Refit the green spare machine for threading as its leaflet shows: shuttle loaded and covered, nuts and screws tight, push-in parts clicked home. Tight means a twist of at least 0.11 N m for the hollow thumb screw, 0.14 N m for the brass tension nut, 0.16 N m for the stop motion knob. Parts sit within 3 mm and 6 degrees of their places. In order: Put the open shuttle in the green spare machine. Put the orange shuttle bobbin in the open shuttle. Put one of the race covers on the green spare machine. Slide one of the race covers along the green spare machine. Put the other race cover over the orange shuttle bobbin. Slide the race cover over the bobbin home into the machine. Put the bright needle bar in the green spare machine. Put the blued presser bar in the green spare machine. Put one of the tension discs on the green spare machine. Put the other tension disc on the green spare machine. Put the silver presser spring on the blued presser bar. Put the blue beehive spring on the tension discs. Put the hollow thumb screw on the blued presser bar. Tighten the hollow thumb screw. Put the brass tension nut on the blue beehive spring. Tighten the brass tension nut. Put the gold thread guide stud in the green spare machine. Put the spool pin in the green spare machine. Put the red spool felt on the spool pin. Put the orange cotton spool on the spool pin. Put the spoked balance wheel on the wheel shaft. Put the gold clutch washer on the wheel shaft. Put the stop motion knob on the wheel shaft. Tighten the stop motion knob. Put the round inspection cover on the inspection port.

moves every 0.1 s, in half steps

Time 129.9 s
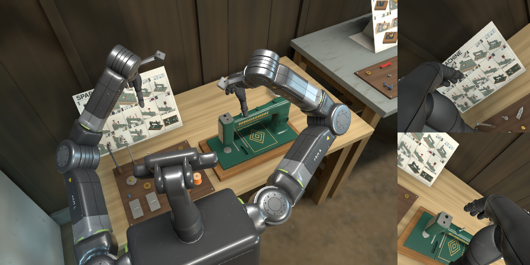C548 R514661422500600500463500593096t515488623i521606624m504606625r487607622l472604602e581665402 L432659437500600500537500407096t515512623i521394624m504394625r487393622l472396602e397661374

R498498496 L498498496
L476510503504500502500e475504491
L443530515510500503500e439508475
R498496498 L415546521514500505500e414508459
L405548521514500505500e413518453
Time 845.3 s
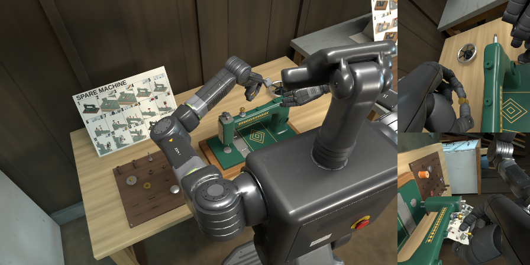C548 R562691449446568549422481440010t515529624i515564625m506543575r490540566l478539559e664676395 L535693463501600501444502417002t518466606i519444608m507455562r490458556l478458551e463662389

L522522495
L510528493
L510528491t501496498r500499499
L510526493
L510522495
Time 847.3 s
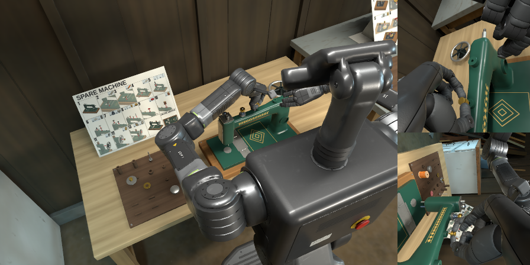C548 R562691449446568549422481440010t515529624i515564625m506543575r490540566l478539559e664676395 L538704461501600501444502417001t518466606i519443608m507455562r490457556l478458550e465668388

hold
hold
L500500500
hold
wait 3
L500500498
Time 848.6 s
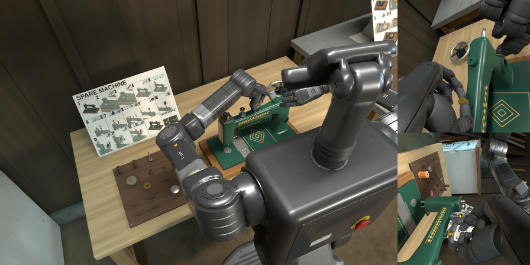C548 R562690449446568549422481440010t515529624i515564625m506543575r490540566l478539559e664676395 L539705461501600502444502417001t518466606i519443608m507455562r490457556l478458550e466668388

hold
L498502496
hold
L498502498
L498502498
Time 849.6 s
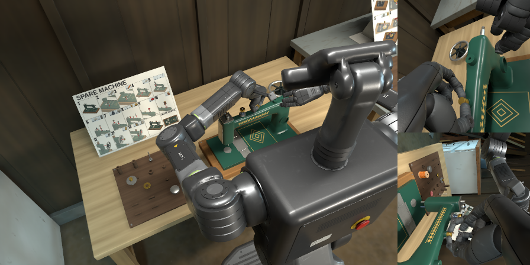C548 R562690449446568549422481440010t515529624i515564625m506543575r490540566l478539559e664676395 L538706461501600502444502417002t518466606i519443608m507455562r490457556l478458550e466669388

hold
hold
hold
hold
hold
hold
L498496498
hold
L498494498
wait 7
Lt500498499i500504497
Lt500499500i500501500
Lt500501500i500499500
Lt500501500i500498500
Lt500502499i500498499
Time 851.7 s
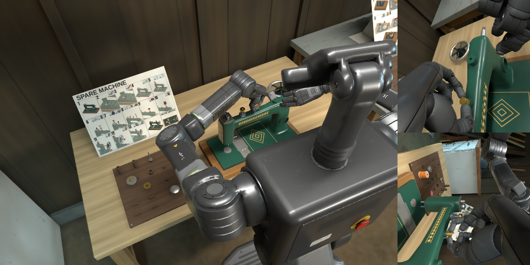C548 R562690449446568549422481440010t515529624i515564625m506543575r490540566l478539559e664676395 L538706461501600502444502417004t518467607i519442608m507455562r490457556l478458550e466669388

Lt500503500i500497500
Lt500505500i500494500m500501502r500501502l500501501
Lt499503500i499495500m500502507r500501504l500501503
Lt499501500m500502507r500503504l501502506
Lm500501507r500501506l500500504
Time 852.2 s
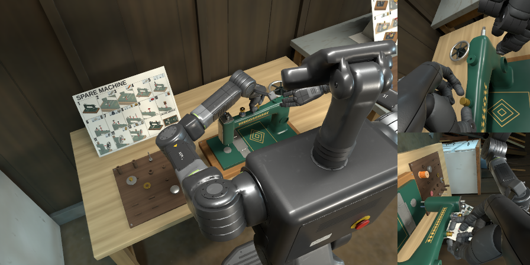C548 R562691449446568549422481440010t515529624i515564625m506543575r490540566l478539559e664676395 L538706461501600502444502417010t518471606i518436608m507457569r490460560l478460555e466669388

Lt500499500m500500505r500501503l500500502
Lm500500504r500500502l500500502
Lr500500502
hold
Lr500500502l500500502
L500494496r500500502
L498482496r500500502
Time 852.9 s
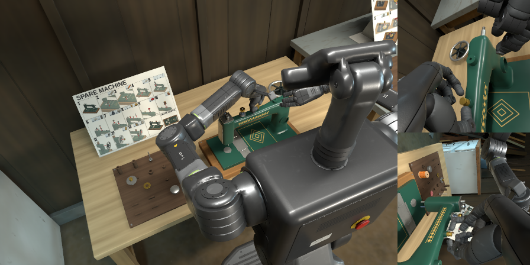C548 R562691449446568549422481440010t515529624i515564625m506543575r490540566l478539559e664676395 L538706461501600502444502417009t518471606i518436608m507457574r490460564l478460558e466669388

L498470498l501501501
L498464498
L494462498
L468458502
L440456509
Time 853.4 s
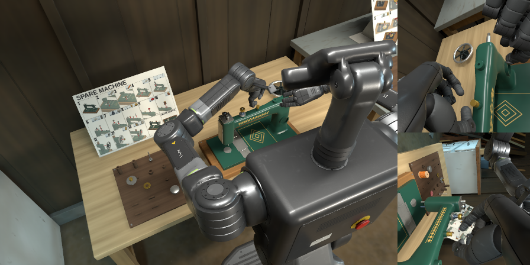C548 R562691449446568549422481440010t515529624i515564625m506543575r490540566l478539559e664676395 L536697461501600502444502417009t518471606i518436608m507457574r490460566l479461559e464665389

L425456512
L420462510
L414480499498498500500
L407496487498496500500
L403504477498494502500
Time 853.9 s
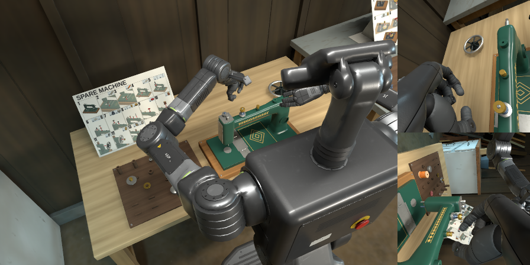C548 R562691449446568549422481440010t515529624i515564625m506543575r490540566l478539559e664676395 L515691463501600501445501417009t518471606i518436608m507457574r490460566l479461559e452662383

L402504475500494502500e441500455
L405504477500494500500e445498453
L405506479498494500500e449498453
L403506479498494500500
L403508479500494500500
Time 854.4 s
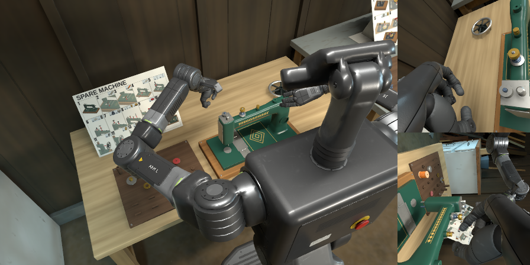C548 R562691449446568549422481440010t515529624i515564625m506543575r490540566l478539559e664676395 L490692457500600500449500414009t518471606i518436608m507457574r490460566l479461559e438662371

L401506481500494500500
L403510481498496500500
L411528481
L419548478500498500500
L425558476
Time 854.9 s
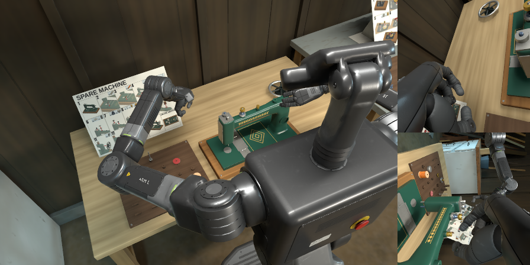C548 R562690449446568549422481440010t515529624i515564625m506543575r490540566l478539559e664676395 L466699453500600500452500412009t518471606i518436608m507457574r490460566l479461559e430664359

L425558476
L425556478
L425556478
L427554480
L427556480
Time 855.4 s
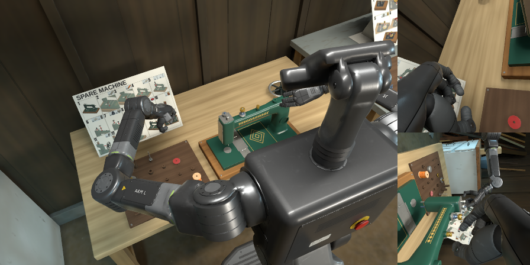C548 R562690449446568549422481440010t515529624i515564625m506543575r490540566l478539559e664676395 L447714447501600500453500412009t518471606i518436608m507457574r490460566l479461559e427669350

L425554482e495506482
L425552482
L423554480
L427558482
L447558489
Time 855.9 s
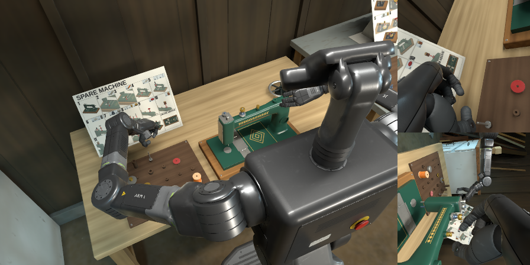C548 R562690449446568549422482440010t515529624i515564625m506543575r490540566l478539559e664676395 L427729443501600500453500412009t518471606i518436608m507457574r490460566l479461559e428672347

L469560492
L482560495
L484552497
L492532498
hold
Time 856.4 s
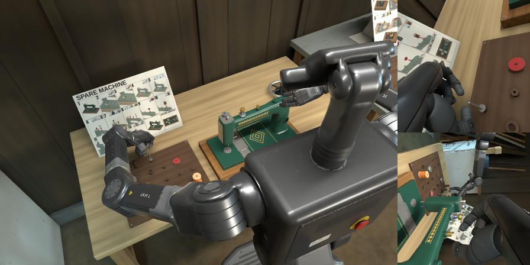C548 R562690449446568549422482440010t515529624i515564625m506543575r490540566l478539559e664676395 L422743442501600500452500412009t518471606i518436608m507457574r490460566l479461559e432677350

L500498498
hold
L500498498
L500502500
L500506500
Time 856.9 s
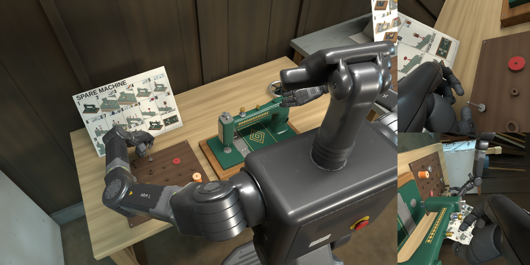C548 R562690449446568549422482440010t515529624i515564625m506543575r490540566l478539559e664676395 L422743442500600500453500412009t518471606i518436608m507457574r490460566l479461559e432677351

L500508500
L500510500
L502516498
L502522498
L500524496
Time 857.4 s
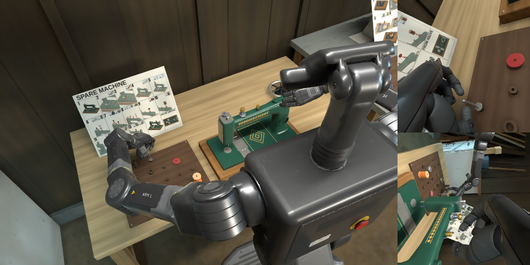C548 R562690449446568549422482440010t515529624i515564625m506543575r490540566l478539559e664676395 L422747442501600500453500412009t518471606i518436608m507457574r490460566l479461559e434679352

L500524498
L502524498
L502520500
L500510500
L500502500
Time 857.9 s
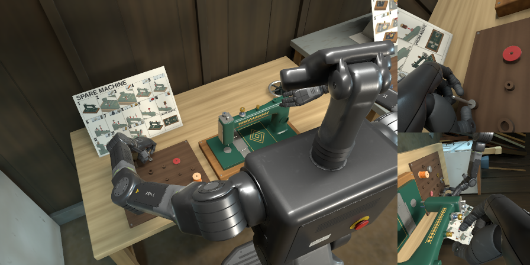C548 R562690449446568549422481440010t515529624i515564625m506543575r490540566l478539559e664676395 L422753442501600500453500412009t518471606i518436608m507457574r490460566l479461559e436681354

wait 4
L500498500
hold
hold
hold
Lt500497500i500504500
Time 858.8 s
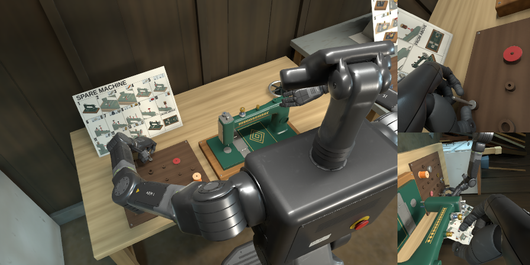C548 R562690449446568549422481440010t515529624i515564625m506543575r490540566l478539559e664676395 L422753442500600500453500412009t518471606i518436608m507457574r490460566l479461559e436681355

Lt500495500i501505500
Li501505500
Lt500497500i501505500
Li500505500
Lt500499500i500505500
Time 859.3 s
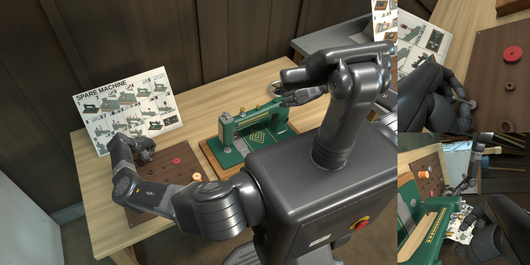C548 R562690449446568549422481440010t515529624i515564625m506543575r490540566l478539559e664676395 L422753442500600500453500412000t518465606i519444608m507457574r490460566l479461559e436681355

Lt500498500i500505500
Lt500497500i501505500
Lt500496500
Lt500500499i500502499
Lt500498498i500503497m500499499r500500498l500500499
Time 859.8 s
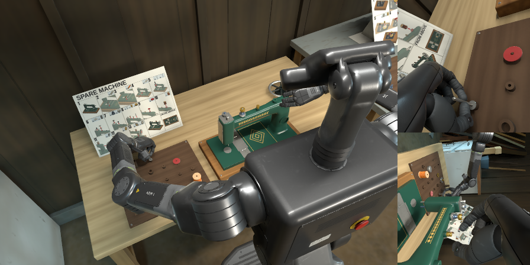C548 R562690449446568549422481440010t515529624i515564625m506543575r490540566l478539559e664676395 L422753442500600500453500412000t517464607i519447609m507457574r490460566l479461559e436681355

Lt501497497i501505496m500500497r500500497l501500497
Li501504497
Lt501495498i501505498m500500497r500500497l501500497
Lm500500497r500500497l500500497
Lm500500497
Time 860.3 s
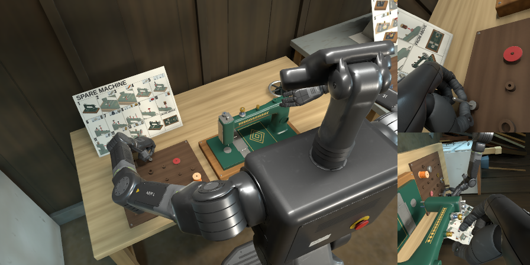C548 R562690449446568549422481440010t515529624i515564625m506543575r490540566l478539559e664676395 L422753442500600500453500412000t518464606i519448608m507457569r490460561l479461555e437681355

Li501505497m500500497r500500497l500500498
L500498498m500500497l500499498
Lm500500497r500499497l500499498
hold
L500494498m500499498r500499498l500499499
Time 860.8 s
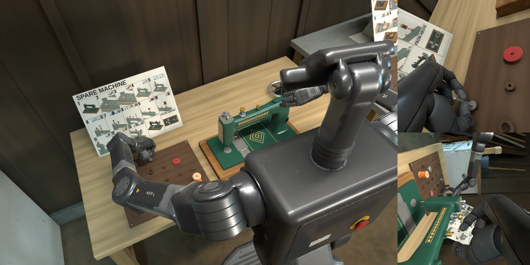C548 R562690449446568549422481440010t515529624i515564625m506543575r490540566l478539559e664676395 L422753442500600500453500412000t518464606i519448608m507457565r490459558l479460552e437681355

L500490498
L500488498
L500486498m500499498r500499499l500499499
L500486498
L500486498
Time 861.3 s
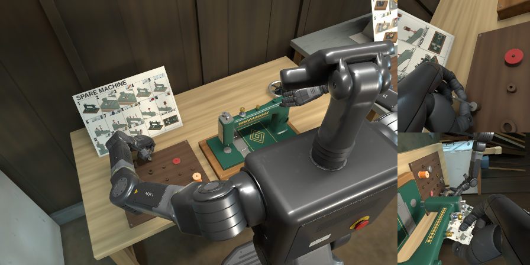C548 R562690449446568549422481440010t515529624i515564625m506543575r490540566l478539559e664676395 L422750442500600500453500412000t518464606i519448608m507455562r490458556l478458551e435680353

L502484498r499499499
L502482498
L500480498
L502482500
L500488498
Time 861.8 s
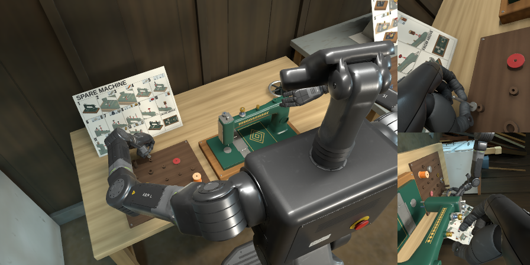C548 R562690449446568549422482440010t515529624i515564625m506543575r490540566l478539559e664676395 L422746442500600500453500412000t518464606i519448608m507455562r490458556l478458551e434679352

hold
L500498498
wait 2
L502494500
L506476500
L510456501e481478487
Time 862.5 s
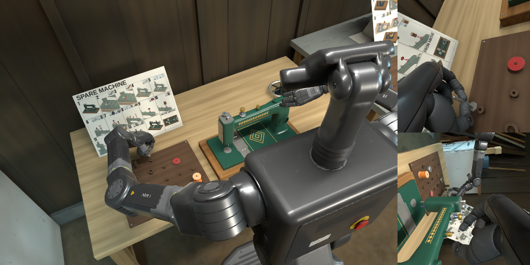C548 R562690449446568549422481440010t515529624i515564625m506543575r490540566l478539559e664676395 L423743442500600500453500412000t518464606i519448608m507455562r490458556l478458551e433678351

L512444501
L514442503
L526440505500502500500
L538436508502506500500
L547436509504508498500
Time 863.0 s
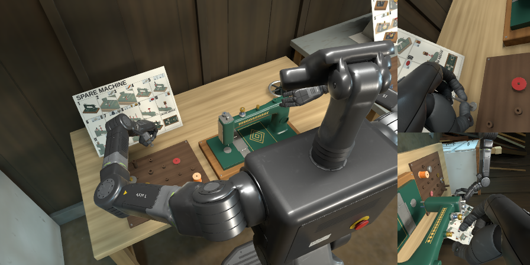C548 R562690449446568549422482440010t515529624i515564625m506543575r490540566l478539559e664676395 L428730444500600501451501413000t518464606i519448608m507455562r490458556l478458551e428672348

L547438509504506498500
L549438509504506498500
L551438509504506498500
L549440509504506498500
L549440511504508498500
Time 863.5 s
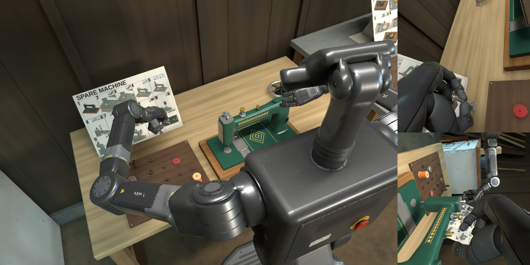C548 R562690449446568549422481440010t515529624i515564625m506543575r490540566l478539559e664676395 L442713447502600504446505416000t518464606i519448608m507455562r490458556l478458551e427669348

L551438511504508498500
L553438513504506498500
L551436511504506498500e499478518
L551442509502508498500
L559452511502508498500
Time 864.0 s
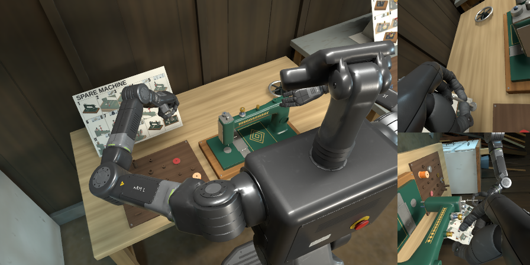C548 R562691449446568549422481440010t515529624i515564625m506543575r490540566l478539559e664676395 L454699450503600507441508420000t518464606i519448608m507455562r490458556l478458551e427664353

L571468514502508498500
L575478516500510500500
L575478518500510500500
L573478518500510500500
L571478516500510500500
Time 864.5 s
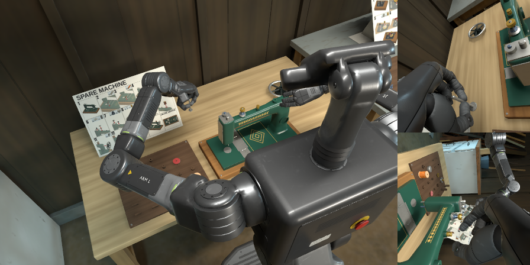C548 R562690449446568549422481440010t515529624i515564625m506543575r490540566l478539559e664676395 L475692456504600507434508425000t518464606i519448608m507455562r490458556l478458551e432663362

L571478516500510500500
L571478516500510500500e526488539
L571476516502510500500e528486539
L571476516502510498500e532486540
L573476516500510498500
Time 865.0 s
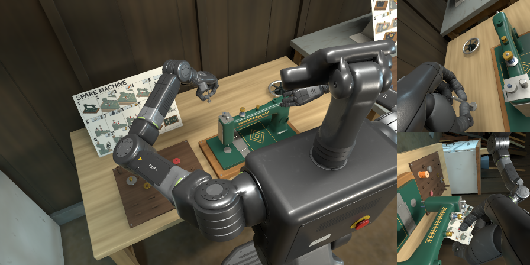C548 R562690449446568549422481440010t515529624i515564625m506543575r490540566l478539559e664676395 L493686461505600507427508432000t518464606i519448608m507455562r490458556l478458551e440661373

L573478514500508500500
L575478514502508500500
L573480514502510500500
L577490512500510500500
L581500510500510500500
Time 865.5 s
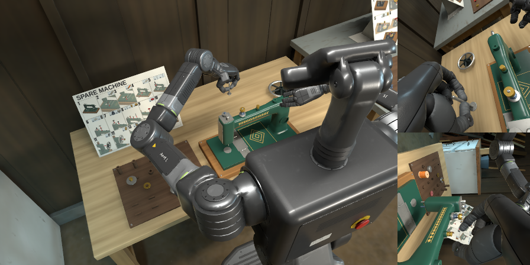C548 R562691449446568549422481440010t515529624i515564625m506543575r490540566l478539559e664676395 L514683465506600506422508438000t518464606i519448608m507455562r490458556l478458551e451658383

L583504507500510500500
L579504508502510500500
L576504506502508500500
L576504506502508500500
L579504508500510500500
